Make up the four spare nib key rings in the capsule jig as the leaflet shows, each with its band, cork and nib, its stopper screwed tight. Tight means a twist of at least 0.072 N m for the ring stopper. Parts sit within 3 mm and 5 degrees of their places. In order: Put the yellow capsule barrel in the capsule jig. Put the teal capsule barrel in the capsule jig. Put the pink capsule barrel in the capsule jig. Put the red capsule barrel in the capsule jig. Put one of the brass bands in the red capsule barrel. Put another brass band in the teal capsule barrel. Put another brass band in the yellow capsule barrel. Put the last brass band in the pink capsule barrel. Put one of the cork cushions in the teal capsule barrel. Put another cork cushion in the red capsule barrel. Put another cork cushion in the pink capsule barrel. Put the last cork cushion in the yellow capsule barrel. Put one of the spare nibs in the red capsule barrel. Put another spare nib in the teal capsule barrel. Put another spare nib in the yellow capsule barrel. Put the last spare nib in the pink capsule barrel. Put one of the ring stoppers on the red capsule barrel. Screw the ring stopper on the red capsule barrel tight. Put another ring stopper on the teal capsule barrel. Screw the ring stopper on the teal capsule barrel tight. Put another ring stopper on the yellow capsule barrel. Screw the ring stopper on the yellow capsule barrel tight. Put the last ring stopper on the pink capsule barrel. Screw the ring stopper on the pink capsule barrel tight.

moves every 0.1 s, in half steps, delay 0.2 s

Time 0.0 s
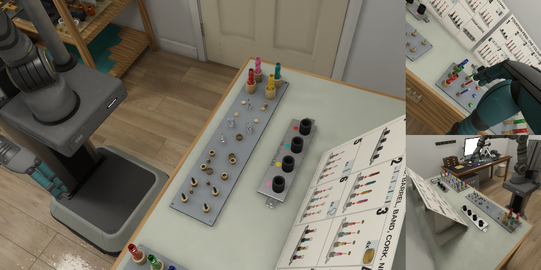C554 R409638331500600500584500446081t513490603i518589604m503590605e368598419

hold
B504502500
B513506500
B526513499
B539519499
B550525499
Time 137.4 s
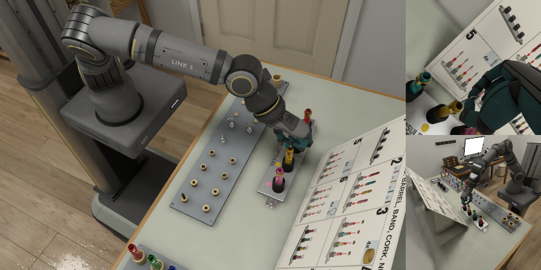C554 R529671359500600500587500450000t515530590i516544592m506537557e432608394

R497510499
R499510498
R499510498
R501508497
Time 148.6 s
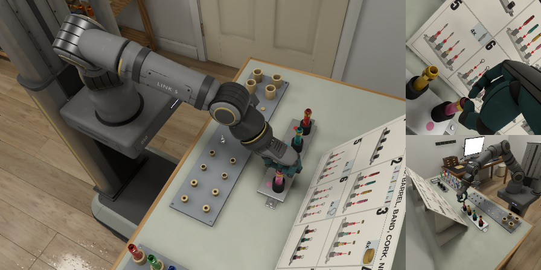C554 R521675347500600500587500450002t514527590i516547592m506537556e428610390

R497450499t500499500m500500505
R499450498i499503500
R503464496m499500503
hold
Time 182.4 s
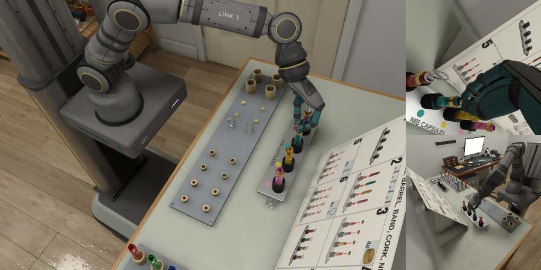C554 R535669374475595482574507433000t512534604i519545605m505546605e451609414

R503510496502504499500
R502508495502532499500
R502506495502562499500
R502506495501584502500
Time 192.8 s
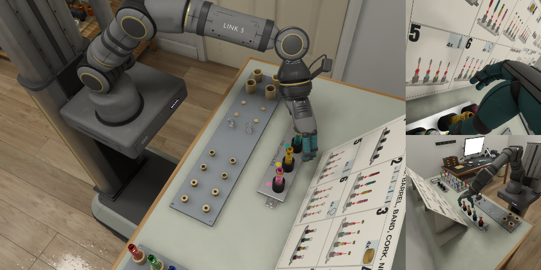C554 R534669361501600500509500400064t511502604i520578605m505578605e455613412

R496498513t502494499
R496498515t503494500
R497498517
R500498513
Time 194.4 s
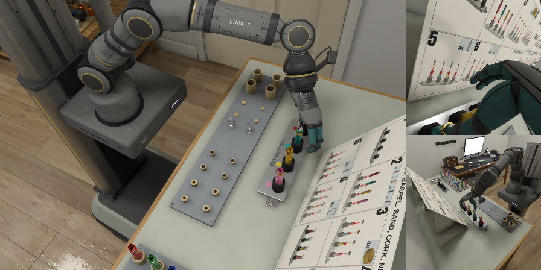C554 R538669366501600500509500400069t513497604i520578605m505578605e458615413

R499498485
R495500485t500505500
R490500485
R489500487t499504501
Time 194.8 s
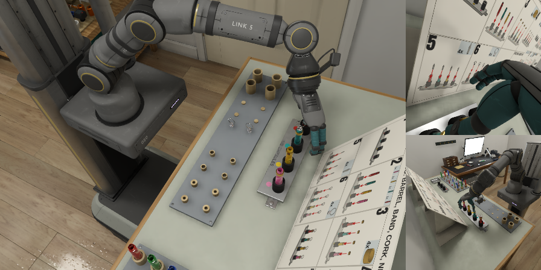C554 R539669364501600500509500400068t514498604i520578605m505578605e459616412

R487500488t498504501
R487500491
R484500495
R485500501t496501500
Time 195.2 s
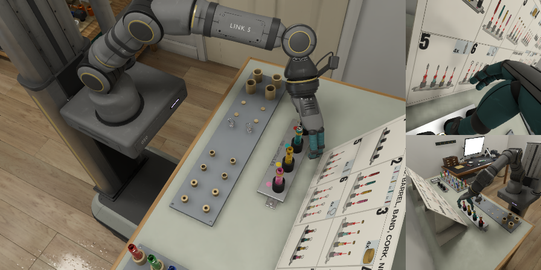C554 R538669362501600500509500400065t515501605i520578605m505578605e458615412

R485498505t496500500
R486500507t495499499
R485500510t493497499
R499498498500500500500t491495499
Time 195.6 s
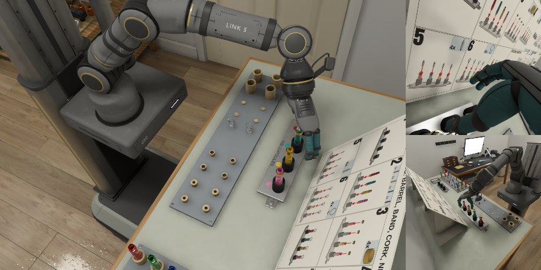C554 R536669362501600500509500400062t517504605i520578605m505578605e456613412

Rt489492499
Rt488491498
Rt489492498
Rt490492498
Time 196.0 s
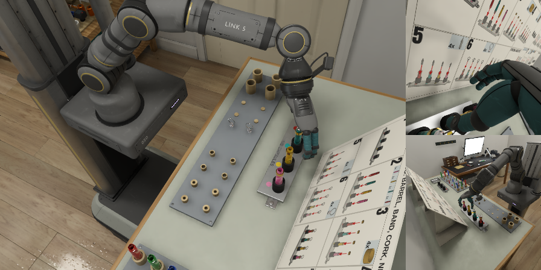C554 R535669362501600500508500400061t516505605i520578605m505578605e456613412

Rt489491498
R495498503t489491498
R489498505
R485498510t489491497
R485498510t488490497
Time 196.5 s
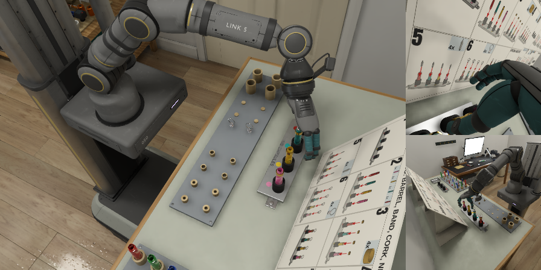C554 R536669362501600500508500400064t515502605i520578605m505578605e456613412

hold
Rt485487496
hold
Rt484486495
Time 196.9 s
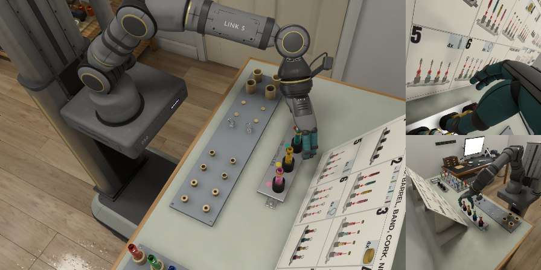C554 R535669362501600500507500400062t516504605i520578605m505578605e455612413

Rt483485495
R500498500t483485494
R510498493t483485494
R513498487t483485493
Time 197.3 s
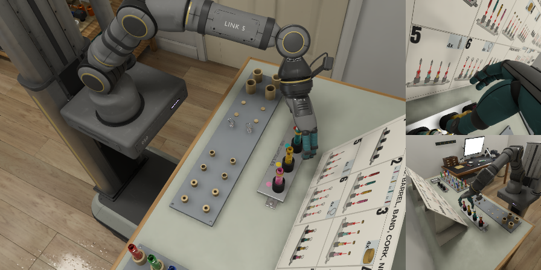C554 R535669362501600500507500400063t516503605i520578605m505578605e455612413

R512494483t485487494
R504484485t487491495
R496472487t496498498i500497500m500497500
R491462491t503510501i500491500m500492500
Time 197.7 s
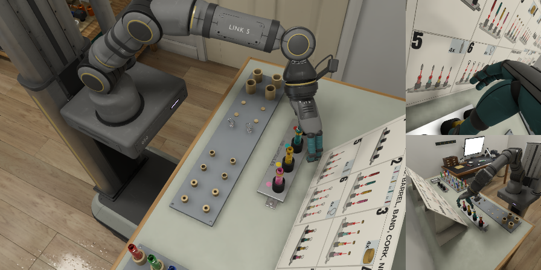C554 R537669360501600500508500400070t508496603i520578605m505578605e458615411

R491456496502496499500t508516503i500487500m500488500
R491460504500476500500t508515503i500487500m500488500
R484464517500454500500t504512501i500488500m500488500
R474472529500432500500t502510500i500488500m500488500
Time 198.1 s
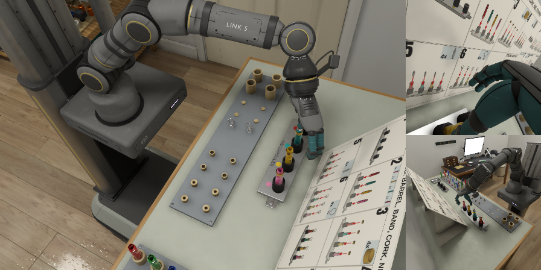C554 R536663359501600500509500400058t508501603i520571605m505572605e457615411

R467480532500424500500t501510500i500493500m500490500
R464490536500420500500t501510500i500495500m500495500
R464496536500420500500t500510500i500497500m500497500
R465500538500418500500t500504499i500496499m500497499
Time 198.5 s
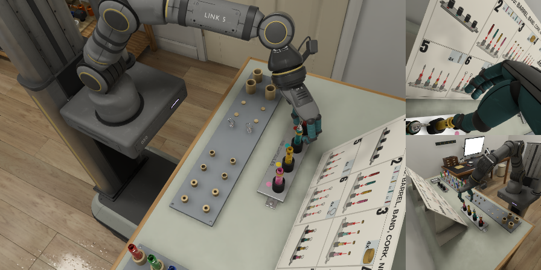C554 R533658362501600500541500409030t513514604i520557605m505557605e446606412

R467502537500418500500t500499500i500499500m500499500
R467506537500418500500t500502500
R468508538500420500500t501509498i500497499m500497499
R466512539500418500500t500501500i500500501m501500500
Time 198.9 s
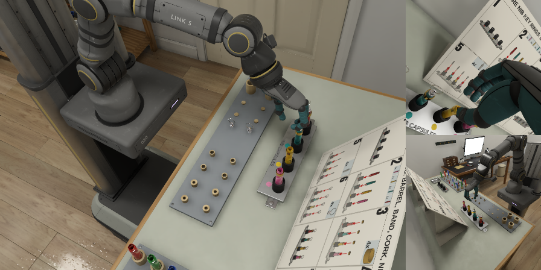C554 R527658369501600499579499439019t513522604i520553605m505554605e433600414

R463516538503418501500t500502500i500499500m500499500
R462518539503418501500t500507498i499496499m500496499
R462518537503418501500t500499500i500500499m500500501
R463522538502418499500t500499501i500502501m500502501
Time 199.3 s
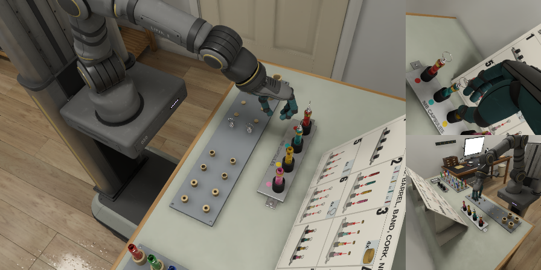C554 R521660376501600499599499483016t513525604i520553605m505553605e427598415

R466526539503418501500i501504501
R467536541503418501500
R469546540501420502500
R470562538501428502500
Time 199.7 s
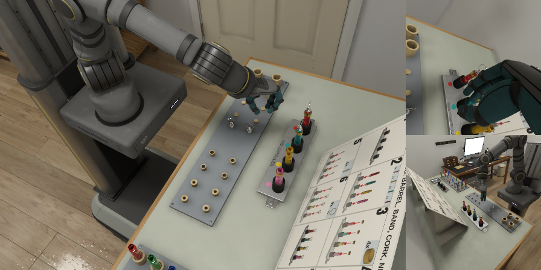C554 R515664383501600499595499531016t513525604i520554605m505554605e426599413

R473574531501438502500
R479570521501460502500
R487556511
R495534503500494500500
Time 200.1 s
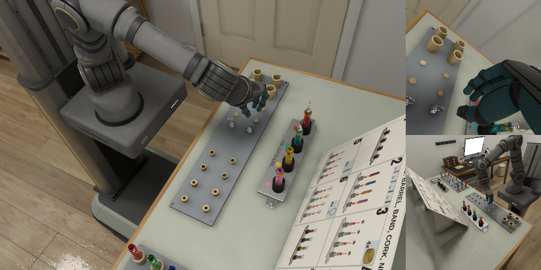C554 R510674389501600499572500569017t513525605i520554605m505554606e428601407

hold
hold
hold
R499512498
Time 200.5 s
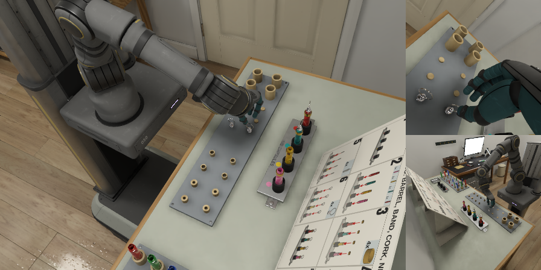C554 R508682391501600500565500576017t513525605i520554605m505554606e430603404

R499526498
R500542500
R502544499
R502540499
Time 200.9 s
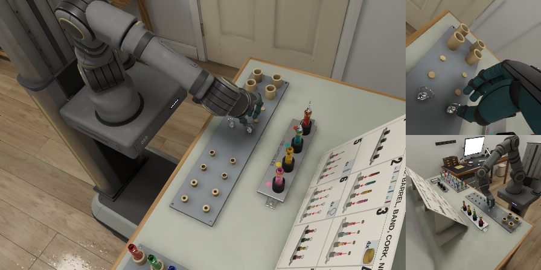C554 R508683391501600500566500575017t513525605i520554605m505554606e430603403

R499532498t500504500i500497500m500497500
R498520501t500506500i500495500m500494500
hold
R500502500t500505500i500495500m500494500
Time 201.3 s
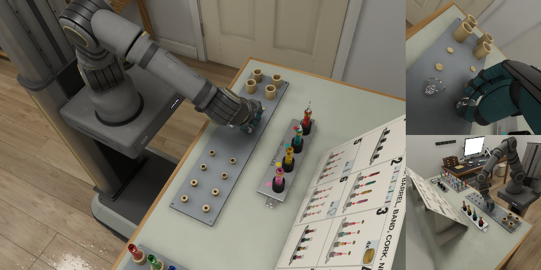C554 R509691391500600500566500575016t513525605i520554605m505554606e432605400

Rt500505500i500495500m500494500
Rt500505500i500495500m500494500
R499498498t499500500i500494500m500499499
R499492498t500504498i499499499m500497498
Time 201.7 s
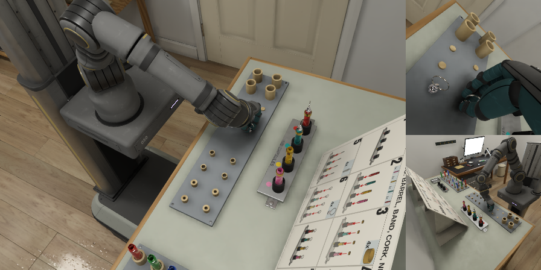C554 R509692391501600500566500575004t513531605i520548605m505547606e432605399

R499482498t500508497i499498499m500495497
R503466496500506500500t501512496i499498498m500493497
R504454491500516500500
R512442479502536499500t500509497
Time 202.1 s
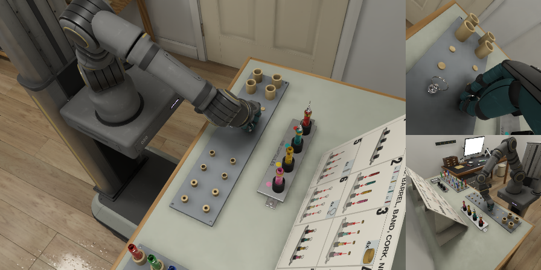C554 R508691391501600500566500575000t513532605i520544605m506547606e432605400

R520436468502556499500m499492496
R528438457502570499500t499505498i499499500m499493497
R532446453500576500500
R535454449500576500500
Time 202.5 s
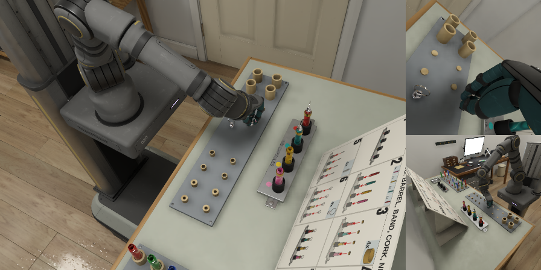C554 R510682388501600500578499563000t514534604i520544604m506547606e429602405

R536460446500576500500t499507498
R537464444500578500500t499508497
R536470442500578500500t499509497i500498499
R534472443499578498500m499493496
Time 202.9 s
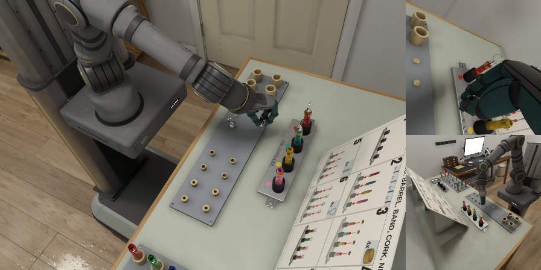C554 R516673379500600500598500522000t514533604i519544605m506546606e428600410

R534476443499578498500
R536480442499578498500
R536488442500574500500
R530502453500556500500
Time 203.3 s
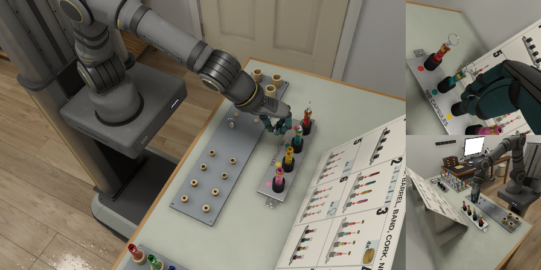C554 R521668370500600500597500475000t514533604i520543604m506546606e430600412

R523512470499536498500
R511514486497518499500
hold
hold
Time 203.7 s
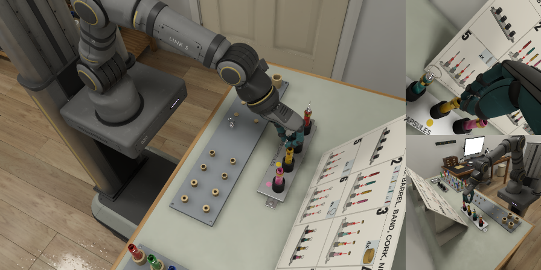C554 R527667361501600501582500442000t514533604i520543604m506546606e437602412

hold
hold
hold
hold
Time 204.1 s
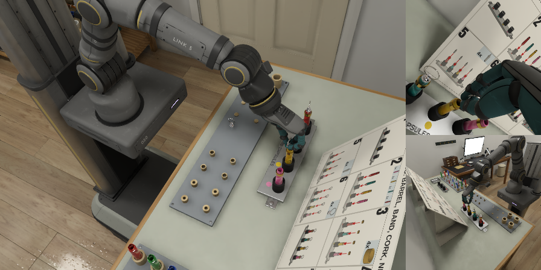C554 R527668361501600500580499440000t514533604i520543604m506546606e437602412

R499500498t499507498i500499500m499494497
Rt499506498i499500500
hold
Ri500499499
hold
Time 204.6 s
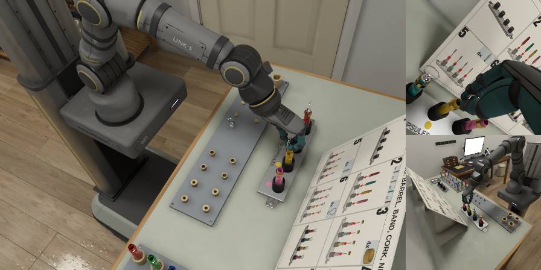C554 R527669361501600499580499440000t514533604i519544605m505546606e437602412

hold
R503502501492500506500
R506506504485500510500
R509510504
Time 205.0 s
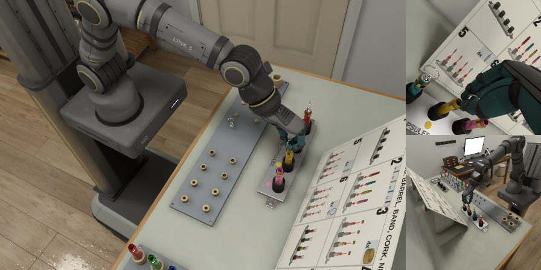C554 R527669361501600499580499440000t514533604i520544604m505546606e437602412

R505510502491500504500
R500510500
R500510500498504501500t498506498
R500508500502530499500
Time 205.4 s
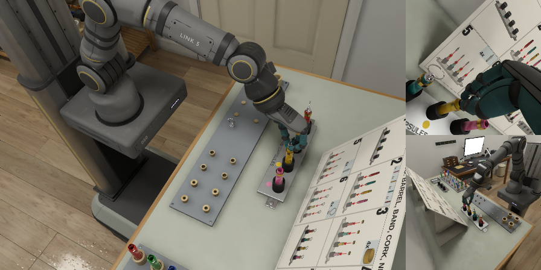C554 R528670361496600492580498440000t514534604i520544604m505546606e439603413

R502504499502560499500
R504502498500584500500t499507497i499498499m500494497
R504502498500592500500t499508497m500493497
R503502496500594500500
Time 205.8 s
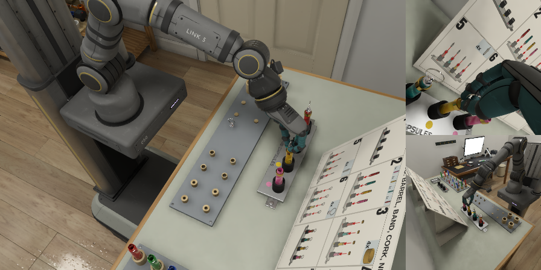C554 R528671361495600494566498425000t513534604i520544604m505546606e442603415

R501500497500590500500
R500496500500564500500
R500494500
hold
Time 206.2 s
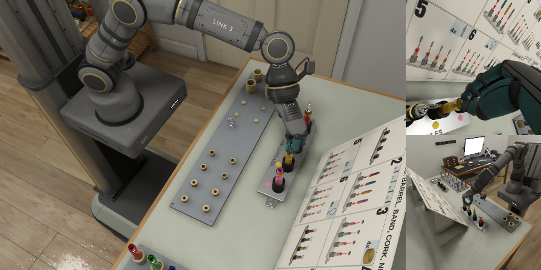C554 R528671361493600497517499402000t512534604i520543604m505547606e452609417

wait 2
Rt500504499i500499500m500496498
Rt500499500i500499500m500499500
Ri500501500m500501500
Rt500498500i500502500m500502500
Rt500498500i500503500m500502499
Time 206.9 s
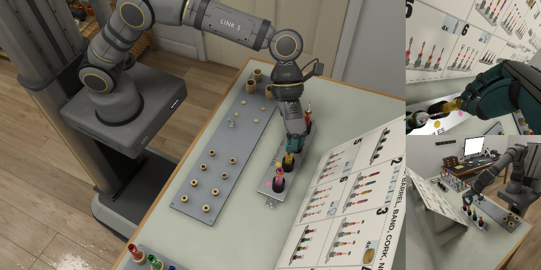C554 R528671362493600498509499400000t512533604i520544604m505547606e455611418

R499500498t500501500i500500499m500499499
R497498490501500497500t500496500i500505500m500504499
R497496481502500495500t500490500i500512501m500511499
R496492473503500492500t500483500i500518501m500517498
R496490470503500492500t500477499i500520501m500517499
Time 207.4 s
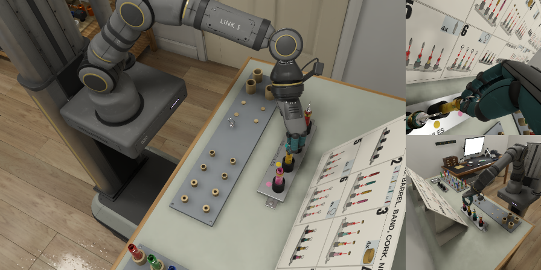C554 R528670361493600498509499400004t512532604i520546604m505550606e455611418

R498490470502500490500t500478500i500520501m500517500
R502488472502500490500t500483500i500517500m500514500
R509492478i500510500m500510500
R516494483m500505500
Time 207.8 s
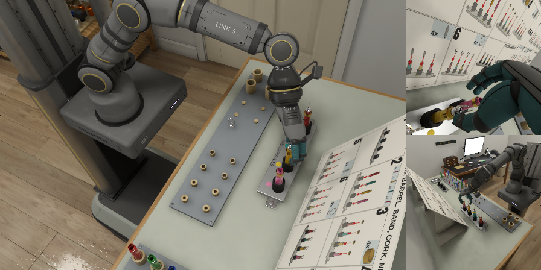C554 R528669357498600499509500400047t512510604i520568606m505569605e454610416

R519498484
R516498479
R507500474
R499500471
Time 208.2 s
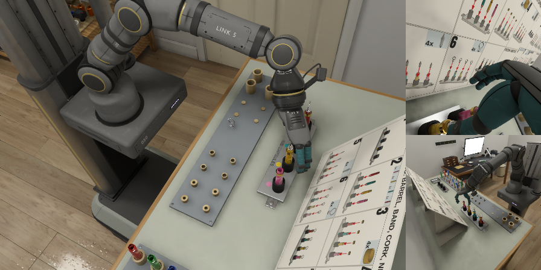C554 R530668354501600500509500400066t512500604i520578606m505579605e455612414

R487502475t502503501
R479500481
R472500489t500505501
R470500499
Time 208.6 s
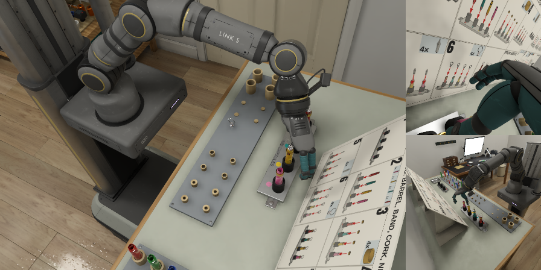C554 R531668350501600500509500400069t512497604i520579606m505579605e456614412

R472500512t495503500
R479500520
R490500525t494500499
R502500526t496498499
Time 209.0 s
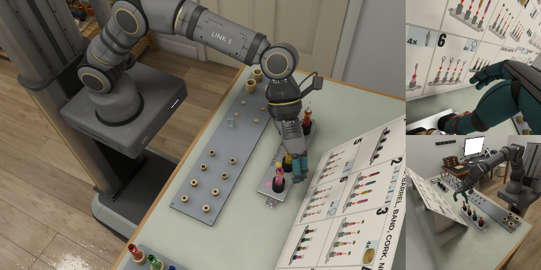C554 R526668349501600500509500400064t517502605i520579606m505579605e453611413

R513500522t497496499e502502499
R521500516t499495499
R525500505t502496500
R524498495t503498500
